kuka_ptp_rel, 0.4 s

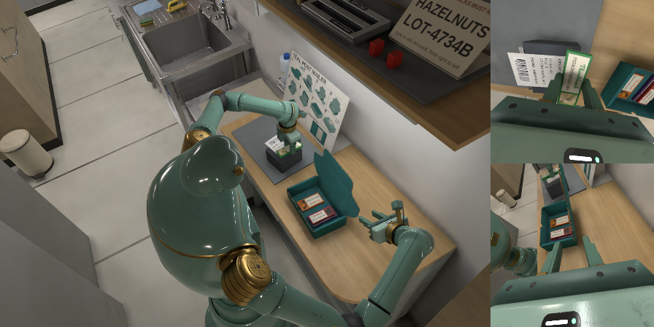R joints 52 37 -36 90 134 -101 -24, 494 -132 188, -9 82 -57, 100 5 -8, 40. L joints 67 64 -66 117 116 -115 95, 410 309 128, 1 1 -100, 12 -99 -1, 39. Torso joints 368. Base. Camera 71 -570 1212, 10 63 -77, 93 -34 -16

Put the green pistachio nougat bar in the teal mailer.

L: PTP_REL {A1 5.90, A2 -16.09, A3 -8.09, A4 1.97, A5 0.65, A6 -3.83, A7 17.33}
L: GRIP(29.0)
